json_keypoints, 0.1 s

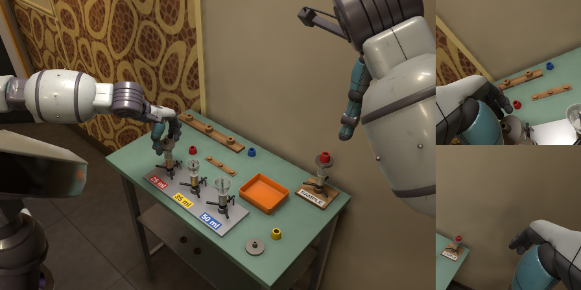R 678 -143 546, 0 0 -100, 100 0 0, 119, tips 21 -13 152, 30 130 154, 6 130 155. L 616 465 154, -1 -2 -100, -92 -39 1, 65, tips 22 -16 153, 34 -100 155, 9 -101 155. Base. Camera 120 -386 934, 50 59 -63, 75 -66 -2
{"right": {"points": [678.1, -142.6, 666.0, 608.5, -142.5, 546.0, 747.5, -142.6, 546.0], "thumb": [21.3, -13.5, 151.9], "index": [30.0, 129.6, 153.6], "middle": [5.7, 130.3, 154.5]}, "left": {"points": [616.7, 467.3, 274.3, 576.9, 448.5, 154.9, 654.9, 481.3, 153.7], "thumb": [21.5, -15.5, 153.4], "index": [33.9, -100.3, 154.6], "middle": [8.9, -100.8, 154.9]}, "base": [0.0, 0.0, 0.000]}

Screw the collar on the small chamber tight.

{"right": {"points": [678.5, -143.0, 664.5, 608.8, -143.0, 544.6, 747.8, -143.0, 544.4], "thumb": [21.3, -13.4, 152.0]}, "left": {"points": [616.4, 465.8, 272.3, 587.8, 433.6, 152.6, 644.1, 496.8, 152.0], "thumb": [21.6, -15.6, 153.4], "index": [33.9, -100.5, 154.6]}}
